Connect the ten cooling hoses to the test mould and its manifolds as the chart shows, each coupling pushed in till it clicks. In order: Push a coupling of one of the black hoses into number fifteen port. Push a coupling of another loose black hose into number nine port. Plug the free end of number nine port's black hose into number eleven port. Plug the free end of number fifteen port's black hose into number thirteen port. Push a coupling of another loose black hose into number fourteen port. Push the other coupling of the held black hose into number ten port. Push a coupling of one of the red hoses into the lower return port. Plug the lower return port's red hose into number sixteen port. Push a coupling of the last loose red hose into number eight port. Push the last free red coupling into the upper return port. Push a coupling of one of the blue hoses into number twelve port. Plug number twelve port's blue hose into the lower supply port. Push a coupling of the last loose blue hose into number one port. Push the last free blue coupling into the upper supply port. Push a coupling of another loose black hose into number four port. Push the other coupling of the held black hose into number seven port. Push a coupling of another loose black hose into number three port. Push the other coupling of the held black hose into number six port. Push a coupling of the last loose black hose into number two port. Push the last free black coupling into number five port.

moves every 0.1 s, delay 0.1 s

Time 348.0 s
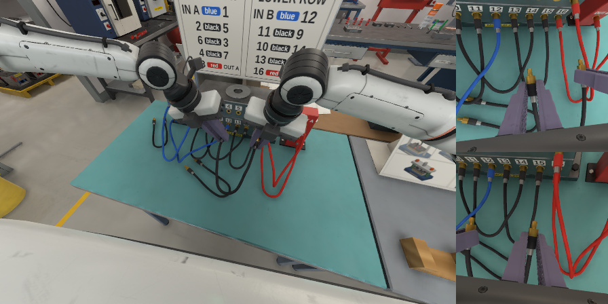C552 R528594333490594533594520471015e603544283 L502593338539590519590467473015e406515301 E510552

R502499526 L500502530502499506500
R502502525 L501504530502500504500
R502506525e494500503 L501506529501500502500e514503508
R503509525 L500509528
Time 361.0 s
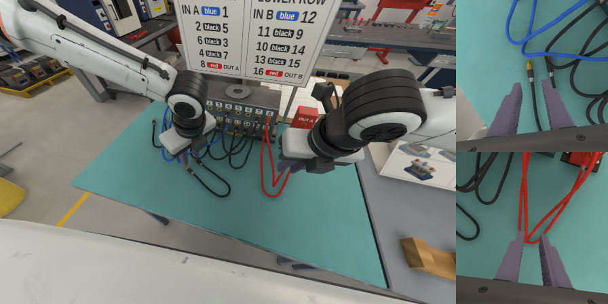C552 R545595305497596529600505492025e618542271 L474607322478596519568500573033e423506305 E510552

R486518486500496499500 L493531506e492534511
R488515488 L495526506500500500500
R492510492500498500500 L497518504e498517504
R495507495 L498511502
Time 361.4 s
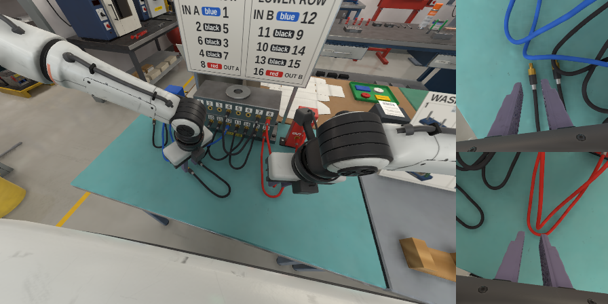C552 R539603299497596529600504496025e615546273 L471620325478596519567501574030e421518308 E510552

L499504501
R499500500 L499501500
R500500500
hold
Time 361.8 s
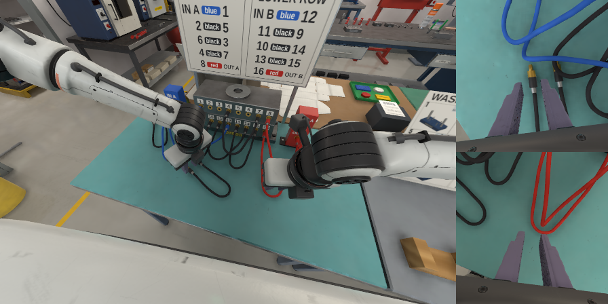C552 R538604298497596529600504497025e614546274 L470622325478596519567501574030e420519308 E510552

hold
L500502501
L499505501e498507501
L499510502e496515502
L498513502e495519502
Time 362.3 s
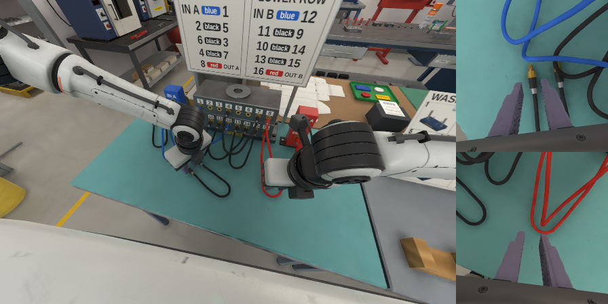C552 R538604298497596529600504497025e614546274 L470624325478596519567501574030e419522309 E510552

L497515502500499500500
L497514503
L498510502
L500506501
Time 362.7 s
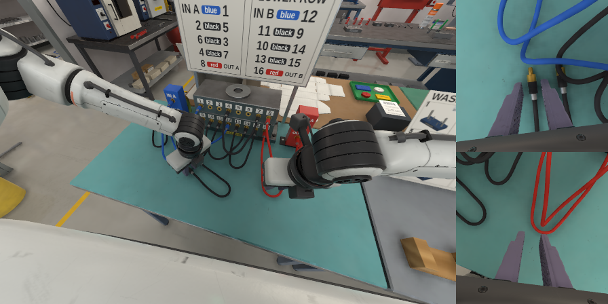C552 R538603298497596529600504497025e614546274 L469629326478596519566501575030e419527310 E510552

L500504501
L500504501
L499503501
L499502501
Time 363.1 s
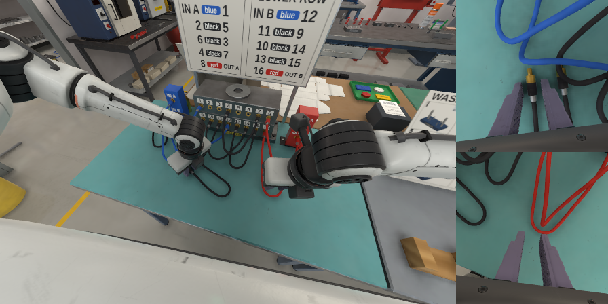C552 R538603298497596529600504497025e614546274 L469631327478596519566501575030e419528310 E510552

hold
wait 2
L499501500500500500470
hold
hold
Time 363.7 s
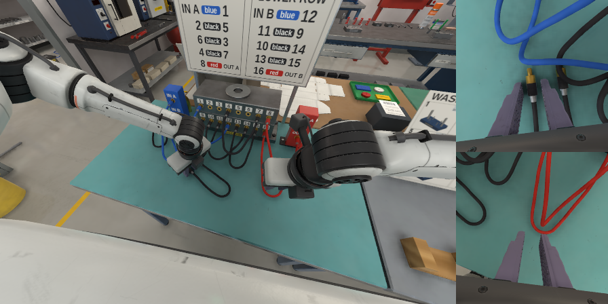C552 R538603298497596529600504497025e614546274 L469631327478596519567500575029e419528310 E510552

hold
hold
L500501500
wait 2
L501500499
L502498497
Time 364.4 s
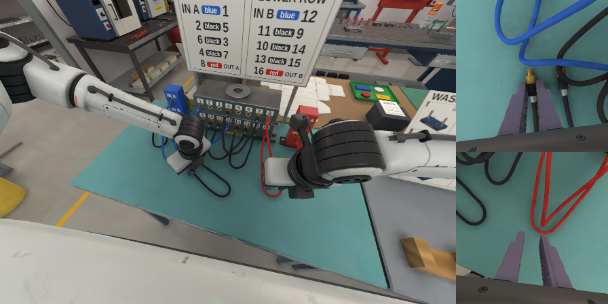C552 R538603298497596529600504497025e614546274 L469631327478596519566500575015e419528310 E510552

L505495495
L508493493500501500500
L511493490
L513494488500502500500
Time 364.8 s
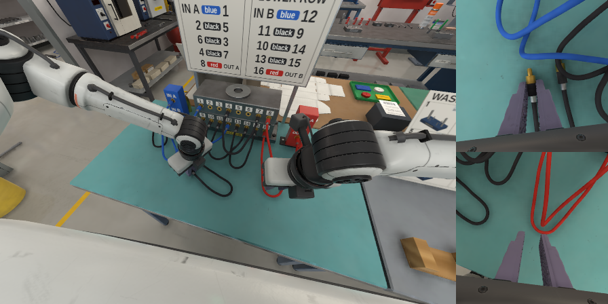C552 R538603298497596529600504497025e615546274 L471629324478596519567500574015e421527310 E510552

L514496487500503500500
L515497486500503500500
L514498486500503500500
L513499487500504499500
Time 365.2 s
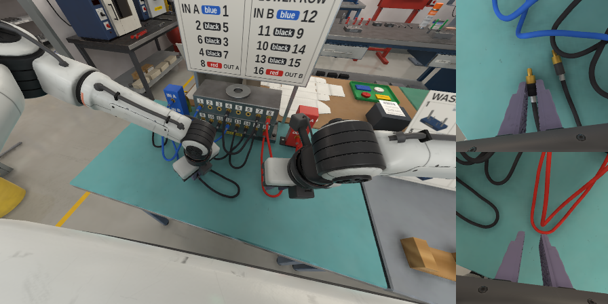C552 R538603298497596529600504497025e614546274 L477627318479596520570500572015e426527312 E510552

L510498490501507498500
L507498493503509496500e499495499
L504498496504512495500
L502498497504514494500e479504495
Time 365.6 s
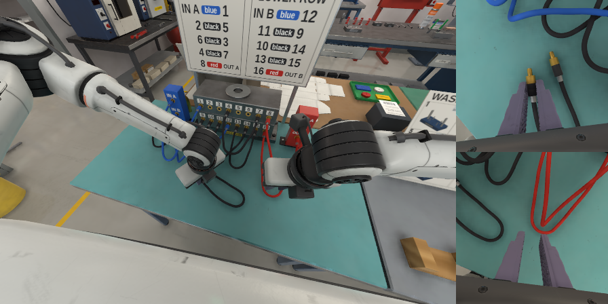C552 R538604298497596529600504497025e614546274 L481627314485596526578495563015e426526312 E510552

L500497498504514493500e470511492
L499497499504514493500
L499497499504515493500
L499497499503515493500
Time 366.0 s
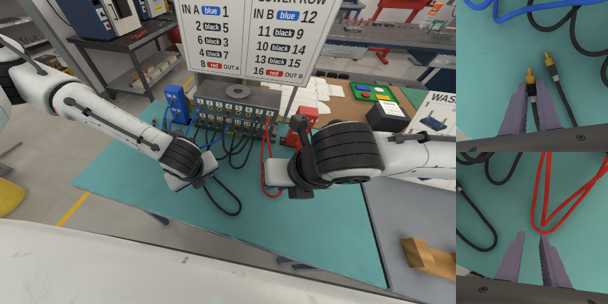C552 R538604298497596529600504497025e615547274 L481626313502594533588483544015e413529308 E510552

L499497498502515492500e463507481
L498497499502515492500e457514475
L497497500502514491500
L496497501502514490500e457515464
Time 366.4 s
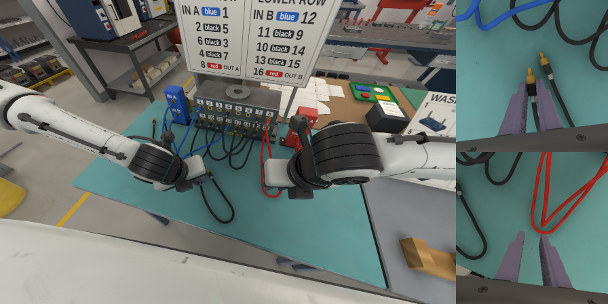C552 R538603298497596529600504497025e615546274 L481624313521592534593471522015e396532297 E510552

L495496502502513489500e458515459
L493497502501512488500e463512457
L494497502500513488500e469509458
L494496503500513488500
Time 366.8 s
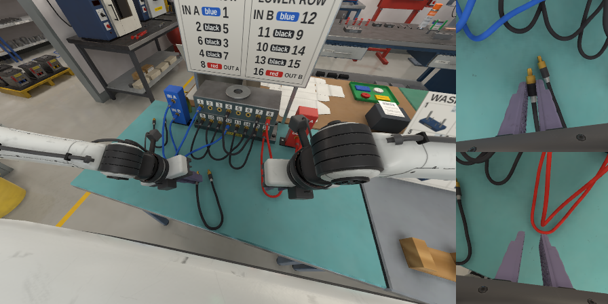C552 R538604298497596529600504497025e615547274 L478623314542586529589455503015e379538279 E510552

L494497503499512488500e483505469
L494496503499512489500
L494496503499511490500
L496496503499510491500
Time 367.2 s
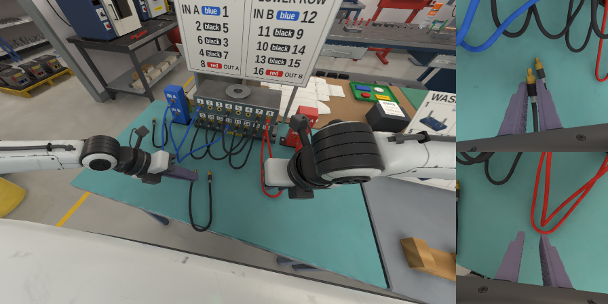C552 R538604298497596529600504497025e615546274 L476621315561577519579440488015e374539268 E510552

L498497501499507493500
L499498500500504496500
L499499500
hold
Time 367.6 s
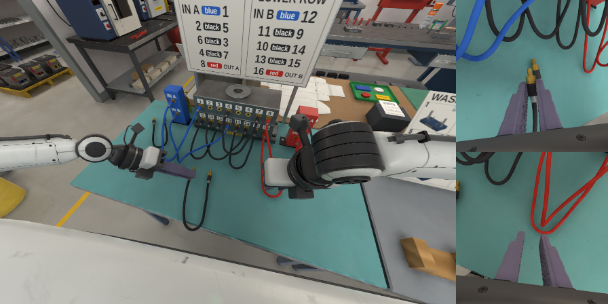C552 R538604298497596529600504497025e615546274 L474620316569571513572433482015e373540267 E510552

hold
R496501501
R490502502
R482503504
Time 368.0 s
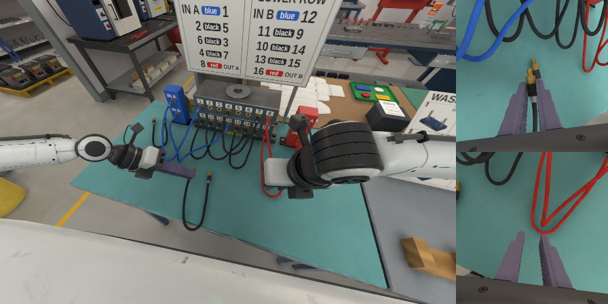C552 R537604299497596529600504497025e612547275 L474620316569572513573434482015e373540267 E510552

R475504506500501501500
R469506508e471502519
R465506509500501501500
R463505511
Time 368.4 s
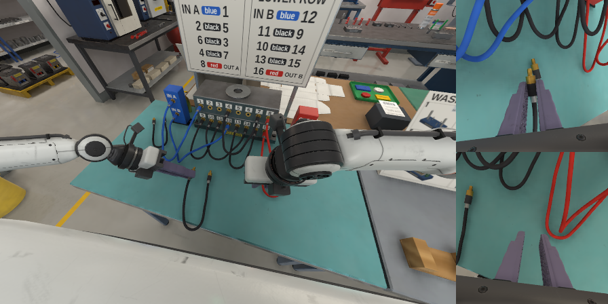C552 R525606302497596529600505496025e600548284 L474620316569572513573434482015e373540267 E510552

R463505511500501501504
R464505511500501502500
R464506510
R464507511
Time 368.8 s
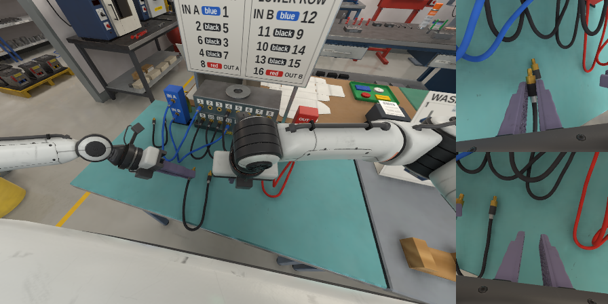C552 R509609307496596529600506494025e584551290 L474620316569572513573434482015e373540267 E510552

R465509513501501501504e468502507
R469512514501501501497 L500500500500501499500
R473515514
R480517512 L500500500500500500500
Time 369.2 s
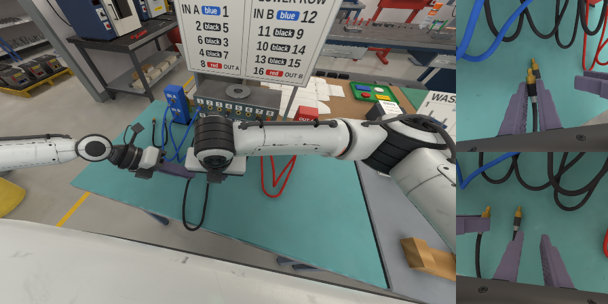C552 R494613312496596529600506493026e571552292 L474620316569571512572433481015e373540267 E510552

R487518510
R493515507
R496509504
R498504501
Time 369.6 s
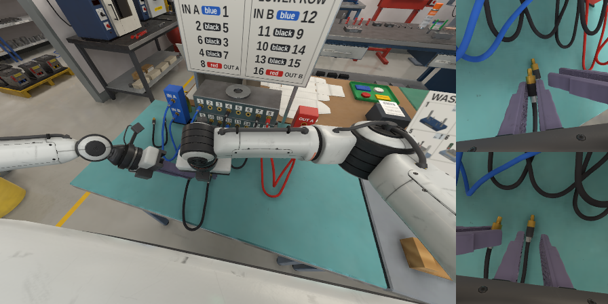C552 R489620316495596529600507494026e567555291 L474620316569571512572433482015e373540267 E510552

hold
hold
hold
R500502501
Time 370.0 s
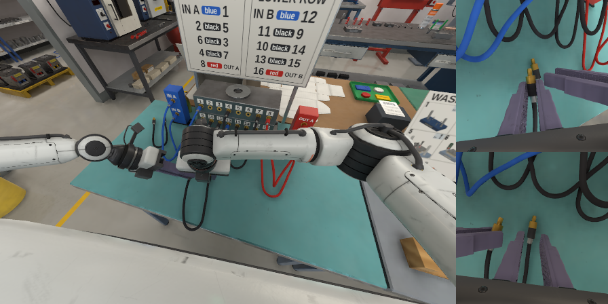C552 R489621316495595530600507494026e567556291 L474620316569571512572433482015e373540267 E510552

R500505502
R499510503
R499514504500501501500
R499515505500502501500
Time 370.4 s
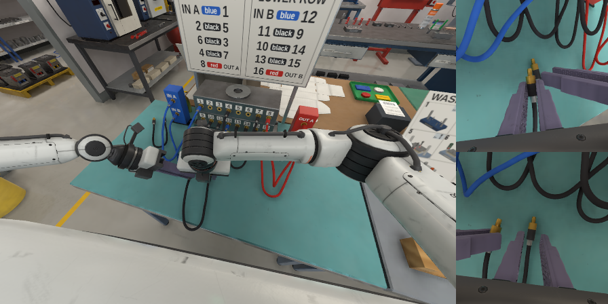C552 R488624317495595529600507494026e566558291 L474620316569571512572433482015e373540267 E510552

R500514505
R498511503
R499507502
R500504501500501500500
